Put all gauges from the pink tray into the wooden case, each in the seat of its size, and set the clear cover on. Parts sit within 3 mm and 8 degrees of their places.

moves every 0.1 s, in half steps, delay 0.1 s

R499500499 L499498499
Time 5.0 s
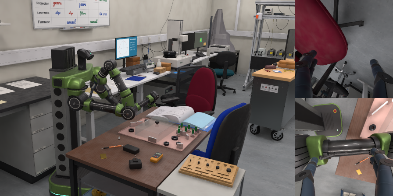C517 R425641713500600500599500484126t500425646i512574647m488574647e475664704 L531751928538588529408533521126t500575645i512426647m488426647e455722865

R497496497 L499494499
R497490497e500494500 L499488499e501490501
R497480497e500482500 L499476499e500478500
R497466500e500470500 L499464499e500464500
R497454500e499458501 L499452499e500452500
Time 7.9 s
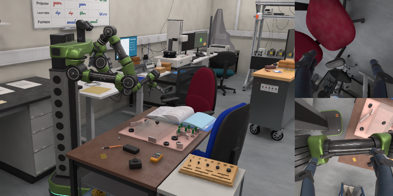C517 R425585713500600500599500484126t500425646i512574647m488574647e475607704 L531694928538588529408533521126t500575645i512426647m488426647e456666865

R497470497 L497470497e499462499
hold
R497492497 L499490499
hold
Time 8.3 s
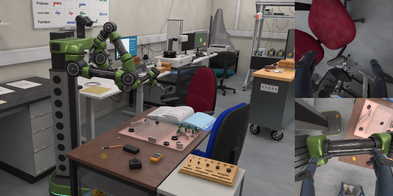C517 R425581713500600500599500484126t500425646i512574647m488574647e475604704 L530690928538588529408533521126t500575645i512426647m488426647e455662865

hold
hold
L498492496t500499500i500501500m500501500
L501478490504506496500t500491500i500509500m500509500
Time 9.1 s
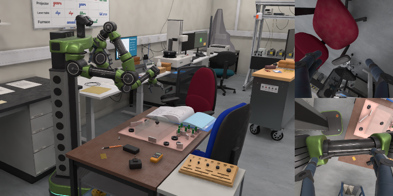C517 R425580713500600500599500484126t500425646i512574647m488574647e475603704 L533684922544585528412535533103t500561646i512441647m488441647e455664861

L536458391507546501500t500489500i500511500m500511500
L535468380504550504500t500489500i500511500m500511500
L534478373504550507500t500489500i500511500m500511500
L531486370502550510500t500489500i500511500m500511500
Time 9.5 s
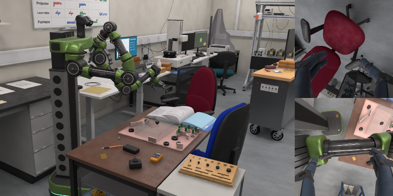C517 R425580713500600500599500484126t500425646i512574647m488574647e475603704 L539678904549585518423532555075t500547646i512454647m488454647e455666854

L526492369503550511500t500489500i500511500m500511500
L522494368502550513500t500489500i500512500m500512500
L518496366502550513500t500496499i500503499m500503499
L512496367502550513500t500485497i500512498m500512498
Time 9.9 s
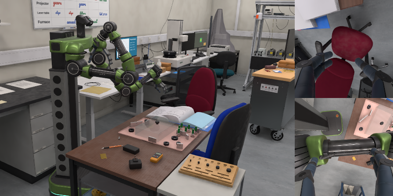C517 R425580713500600500599500484126t500425646i512574647m488574647e475603704 L543677883546588507439527574051t500535646i512466647m488466647e457667846

L507498367503550511500t500497500i500502500m500502500
L502498368505550513500t500486497i500512498m500512498
L498498367505550513500t500503501i500499501m500499501
L494498369505550513500
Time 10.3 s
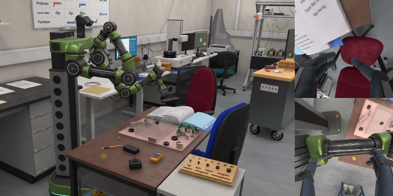C517 R425580713500600500599500484126t500425646i512574647m488574647e475603704 L545677862540591497460521589033t500524644i512474646m488474646e457668838

L490498370505550513500i500496501m500496501
L484498373505550513500
L480496372508550512500
L476496374508550512500
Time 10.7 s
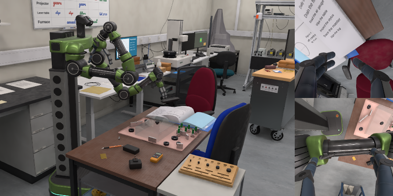C517 R425580713500600500599500484126t500425646i512574647m488574647e475603704 L543677841532594490484516597043t500531645i512471647m488471647e456670830

L471498375508550512500
L466498378508548512500
L462498380508548512500
L458498381508548512500
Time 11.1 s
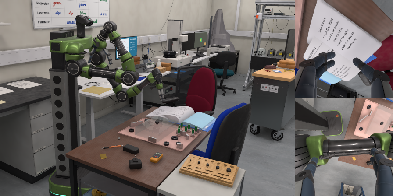C517 R425580713500600500599500484126t500425646i512574647m488574647e475603704 L538677822522597487509511599043t500531645i512471647m488471647e454670822

L453498383509550511500
L451498386509550511500
L445500389509550511500
L442500392509548511500
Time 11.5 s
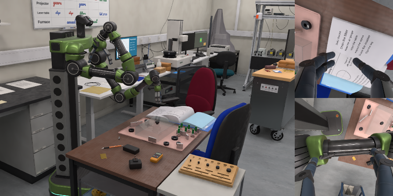C517 R425580713500600500599500484126t500425646i512574647m488574647e475603704 L531677803513598487535508593043t500531645i512471647m488471647e450671815

L438502393509548511500
L434508395510548512500
L430518399510548512500
L427530405510550512500
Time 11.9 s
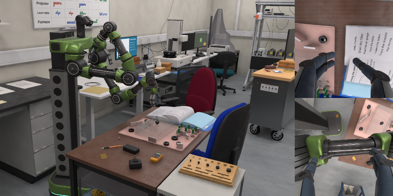C517 R425580713500600500599500484126t500425646i512574647m488574647e475603704 L521679786503600491558505582043t500531645i512471647m488471647e446673808

L427542411510548510500
L431558419509546505500
L437572433509540503500
L453574454506530500500
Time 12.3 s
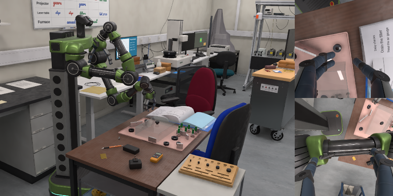C517 R425580712500600500599500484126t500425646i512574647m488574647e475603704 L510687773498600497576504565043t500531645i512471647m488471647e437676805

L472568474503518500500
L485548489
hold
hold
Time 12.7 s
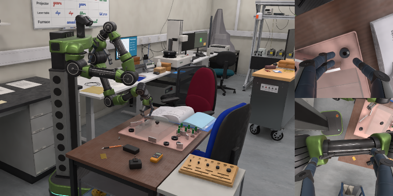C517 R425580712500600500599500484126t500425646i512574647m488574647e475603704 L507696770497600499581503559043t500531645i512471647m488471647e432678807

hold
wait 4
L499496501
hold
hold
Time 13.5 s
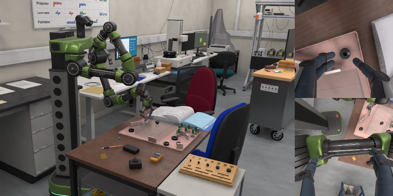C517 R425580712500600500599500484126t500425646i512574647m488574647e475603704 L507696770497600498581503559043t500531645i512471647m488471647e432679807

hold
L499514504
L500528506
L500536506
L499538504
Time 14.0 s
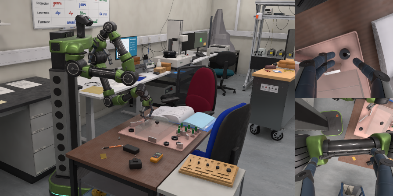C517 R425580712500600500599500484126t500425646i512574647m488574647e475603704 L507698770498600498581503559043t500531645i512471647m488471647e431679808

L499536504
L499532501
L499522501
hold
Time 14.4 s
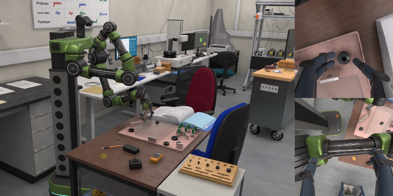C517 R425580712500600500599500484126t500425646i512574647m488574647e475603704 L507704770497600498581503559043t500531645i512471647m488471647e430680809

hold
Lt500496500i500504500m500504500
Lt500495500i500505500m500505500
Lt500495500i500505500m500505500
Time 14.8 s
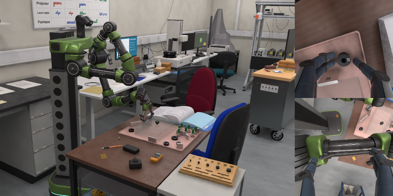C517 R425580712500600500599500484126t500425646i512574647m488574647e475603704 L507705770498600498581503559040t500529645i512472647m488472647e429680809

Lt500495500i500505500m500505500
Lt500495500i500505500m500505500
Lt500495500i500505500m500505500
Lt500501500i500505500m500505500
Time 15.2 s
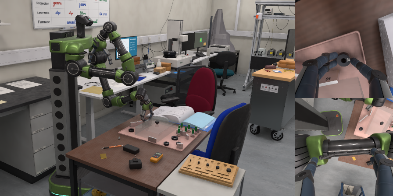C517 R425580713500600500599500484126t500425646i512574647m488574647e475603704 L507705770498600498581503559028t500524646i512478647m488478647e429680809

Lt500497499i500502499m500502499
Lt500490497i500506498m500506498
Lt500483494i500510496m500510496
Lt500483494i500512496m500511496
L499496501m500512496
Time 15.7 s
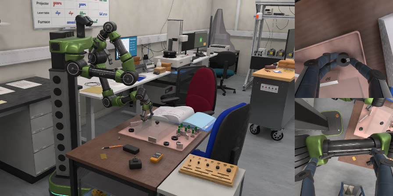C517 R425580713500600500599500484126t500425646i512574647m488574647e475603704 L507705770497600498581503559025t500522645i512479646m488479646e429680809

L499492501i500513496
L499486501
L499480501
L499474501
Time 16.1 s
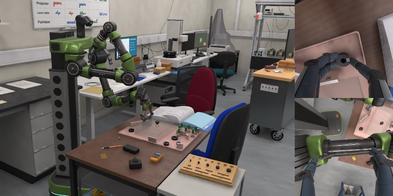C517 R425580712500600500599500484126t500425646i512574647m488574647e475603704 L507704771497600498581503559025t500522645i512479646m488480646e430680809

L499470501
L500476500
hold
hold
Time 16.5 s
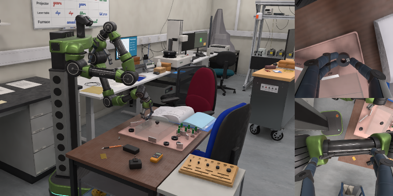C517 R425580712500600500599500484126t500425646i512574647m488574647e475603704 L507700770497600498581503559025t500522645i512479646m488480646e431679808

hold
hold
L499476504
L499452510
L502424527500496500500
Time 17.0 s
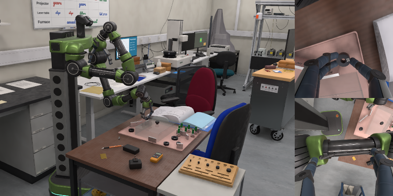C517 R425580712500600500599500484126t500425646i512574647m488574647e475603704 L507698771497600498581503559025t500522645i512479646m488480646e432679808

L506410549500494500500
L513406575499490499500
L516412597498488496500
L520426617500486494500
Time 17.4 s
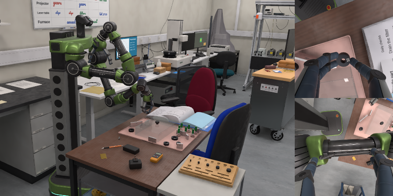C517 R425580712500600500599500484126t500425646i512574647m488574647e475603704 L508685778498600498579503561025t500522645i512479646m488480646e436677808

L522440627501484493500
L523454634501482493500
L523466636501482496500
L525478641501480499500
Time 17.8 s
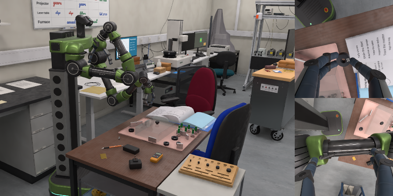C517 R425580713500600500599500484126t500425646i512574647m488574647e475603704 L513675801502600497572500569025t500522645i512479646m488480646e439677815

L526486642501478501500
L525492643502476504500
L526494642500476506500
L525496643499476507500
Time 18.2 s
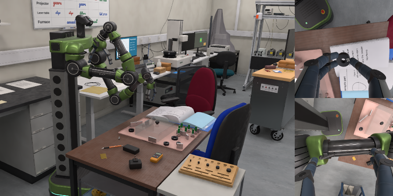C517 R425580713500600500599500484126t500425646i512574647m488574647e475603703 L517674823501600498563502577025t500522645i512479646m488480646e443677823

L525498643499476504500
L525498643500476503500
L526498642501478501500
L526498642500478500500
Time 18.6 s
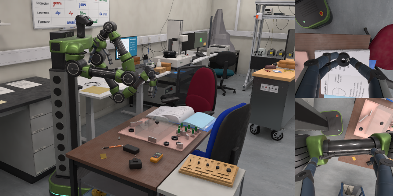C517 R425580713500600500599500484126t500425646i512574647m488574647e475603703 L521674845498600497553504585025t500522645i512479646m488480646e448674831

L526498642500478500500
L524496642500478500500
L525498641501480499500
L523500634501480499500
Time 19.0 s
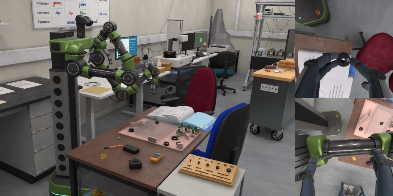C517 R425580713500600500599500484126t500425646i512574647m488574647e475603703 L525674865498600496544505590025t500522645i512479646m488480646e452671841

L521502624501482499500
L516506603501484499500
L513508577501488499500
L506508546
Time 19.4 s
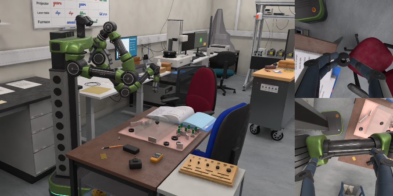C517 R425580713500600500599500484126t500425646i512574647m488574647e475603704 L528675884499600496535504594025t500522645i512479646m488480646e456667849

hold
hold
L499498501
hold
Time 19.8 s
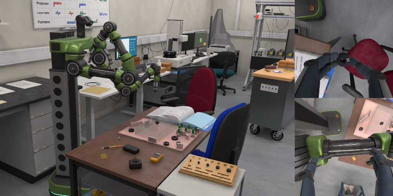C517 R425580713500600500599500484126t500425646i512574647m488574647e475603704 L529676888499600496533504594025t500522645i512479646m488480646e456667850

hold
hold
hold
L497496497
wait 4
B499497499
B498492498
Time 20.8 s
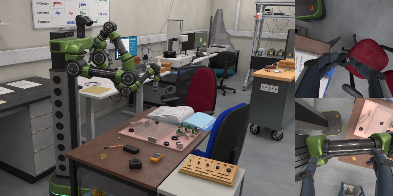C517 R425580713500600500599500484126t500425646i512574647m488574647e475603703 L529676888499600496533504594025t500522645i512479646m488480646e456667849

B496486496
B495480495
B493474493
B492469492
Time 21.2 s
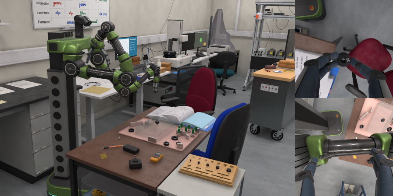C517 R421580704500600500598500483126t500425646i512574647m488574647e470603693 L527676878499600496534504594025t500522645i512479646m488480646e453667840

B490464491
B489459489
B487454488
B486450487
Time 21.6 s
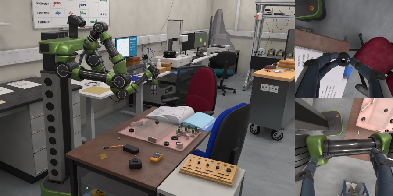C517 R409580684500600500598500479126t500425646i512574647m488574647e460603674 L522676853499600496538504593025t500522645i512479646m488480646e448667821

Lt500486496m500513496 B485446486
B484443484
B483439483
B482436483
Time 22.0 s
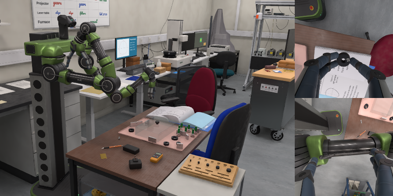C517 R396580661500600500597500475126t500425646i512574647m488574647e444603647 L515676826499600496542504591025t500522645i512480646m488480646e439667795

B481434483
B481432482
B481430481
B480429481
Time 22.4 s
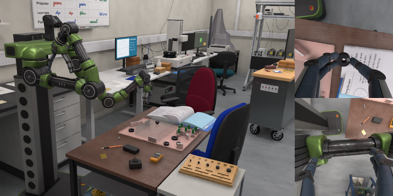C517 R373580629500600500595500469126t500425646i512574647m488574647e424603616 L503676786499600496547504588025t500522645i512480646m488480646e426667763

B480429481
B480429481
B480429481
B480430481
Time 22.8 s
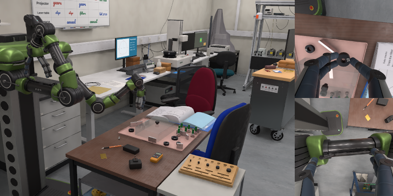C517 R354580603500600500593500464126t500425646i512574647m488574647e400603584 L491676754498600497552504586025t500522645i512480646m488480646e411667731

B481432482
B481434482
B482436483
B483438484
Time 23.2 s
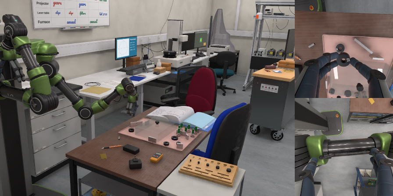C517 R331580577500600500591500459126t500425646i512574647m488574647e377603556 L476676720498600497556504583025t500522645i512480646m488480646e396667702

B484441485
B484445485
B486450486
B487454487
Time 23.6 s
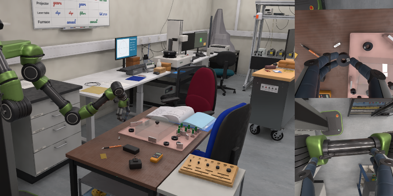C517 R311581556500600500589500455126t500425646i512574647m488574647e356603533 L463675692498600497560504580025t500522645i512480646m488480646e382667678

B489458489
B490463490
B491468492
B493473493
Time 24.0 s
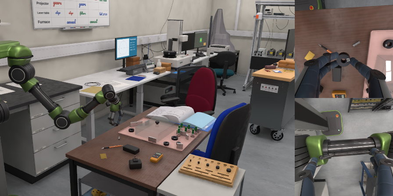C517 R297581543500600500588500452126t500425646i512574647m488574647e341603518 L453675674498600497562504578025t500522645i512480646m488480646e371667663

B495479495
B496485496
B497491497
hold
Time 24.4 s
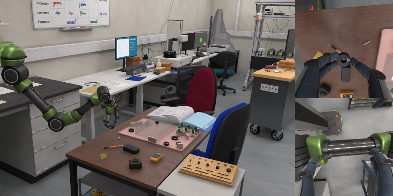C517 R291581537500600500587500451126t500425646i512574647m488574647e335603512 L449675666498600497563504577025t500522645i512480646m488480646e367667656

hold
hold
hold
hold
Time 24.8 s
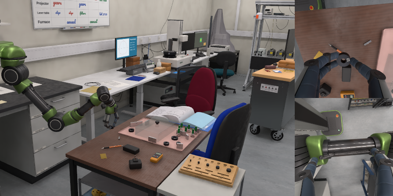C517 R292580538500600500587500451126t500425646i512574647m488574647e335603512 L449676667498600497563504577025t500522645i512480646m488480646e367667656

hold
B501500500
B504500500
B508500500
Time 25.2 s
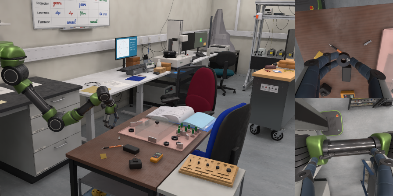C517 R292580537500600500587500451126t500425646i512574647m488574647e336603511 L449675666498600497563504577025t500522645i512480646m488480646e367667656

B512500500
B516500500
B520500500
B524500500
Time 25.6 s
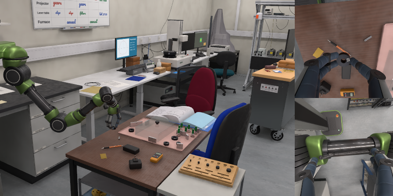C517 R298580534500600500587500451126t500425646i512574647m488574647e341604508 L455676663498600497563504577025t500522645i512480646m488480646e373667652

B527500500
B531500501
B535501501
B538501500
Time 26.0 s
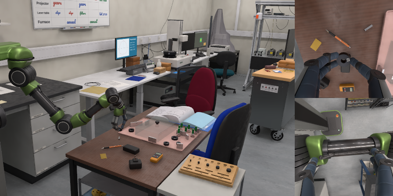C517 R309580528500600500587500451126t500425646i512574647m488574647e353603502 L467675657498600497563504577025t500522645i512480646m488480646e385667646

B541500500
B544500500
B547500500
B550500500
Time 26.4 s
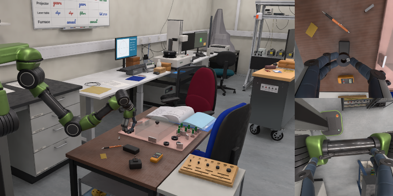C517 R328580517500600500587500451126t500425646i512574647m488574647e370603493 L486676647498600497563504577025t500522645i512480646m488480646e401667637

B552500501
B554500501
B556500500
B558501500
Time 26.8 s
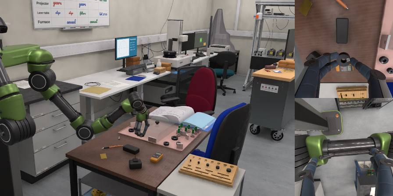C517 R349580506500600500587500451126t500425646i512574647m488574647e390603482 L507676635498600497563504578025t500522645i512480646m488480646e422667626

B559501500
B559500501
B560500501
B561500500
